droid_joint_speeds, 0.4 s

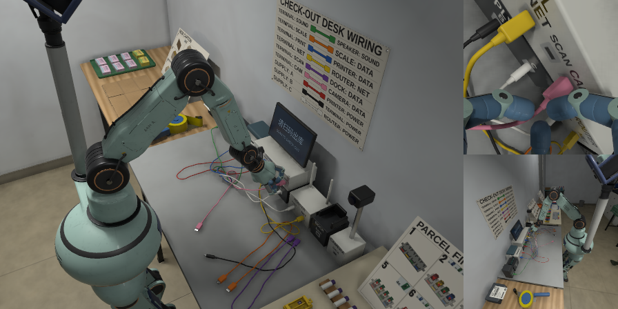R joints 8 38 119 -16 -15 71, 558 -69 105, 56 -2 -83, 38 -88 28, 13, tips 0 -15 133, 13 7 133, -13 7 133. Torso joints 322. Base. Camera -78 -919 1112, 36 68 -63, 88 -47 0

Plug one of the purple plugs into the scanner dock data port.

[0.12, -0.21, 0.03, -0.16, 0.46, -0.16, 0.79, 0.000, -0.031, 0.003, 0.026, 0.016, 0.002, -0.026, 0.015, 0.002, 0.000, -0.001, 0.000, 0.000]
